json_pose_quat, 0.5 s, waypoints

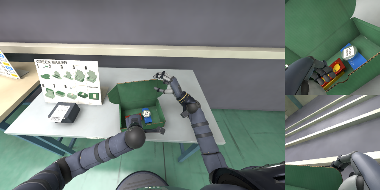R 530 -157 252, 58 80 -16, 28 -1 96, 51, tips 15 14 124, 24 80 125, 6 80 125, -10 41 65, -22 40 58. L 394 -34 66, 10 -1 -99, -99 4 -10, 50, tips 15 -14 124, 21 -79 125, 4 -79 125, -12 -80 121, -27 -82 109. Base. Head -10 48. Camera 128 -14 626, 66 -12 -74, -17 -98 0
{"right": {"position": [0.530, -0.157, 0.252], "rotation": [0.126, 0.319, 0.693, 0.634], "gripper": 0.051, "thumb": [0.015, 0.014, 0.124], "index": [0.024, 0.080, 0.125], "middle": [0.006, 0.080, 0.125], "ring": [-0.010, 0.041, 0.065], "little": [-0.022, 0.040, 0.058]}, "left": {"position": [0.394, -0.034, 0.066], "rotation": [0.035, -0.693, 0.719, -0.038], "gripper": 0.050, "thumb": [0.015, -0.014, 0.124], "index": [0.021, -0.079, 0.125], "middle": [0.004, -0.079, 0.125], "ring": [-0.012, -0.080, 0.121], "little": [-0.027, -0.082, 0.109]}, "base": [0.000, 0.000, 0.000], "head": [-0.174, 0.839]}

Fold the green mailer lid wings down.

{"right": {"position": [0.515, -0.185, 0.262], "rotation": [0.114, 0.324, 0.694, 0.632], "gripper": 0.050, "index": [0.023, 0.079, 0.126], "middle": [0.007, 0.080, 0.126], "ring": [-0.010, 0.040, 0.066], "little": [-0.021, 0.039, 0.059]}, "left": {"position": [0.393, -0.027, 0.100], "rotation": [0.024, -0.694, 0.718, -0.045], "thumb": [0.016, -0.014, 0.124], "middle": [0.004, -0.078, 0.125]}, "head": [-0.173, 0.838]}
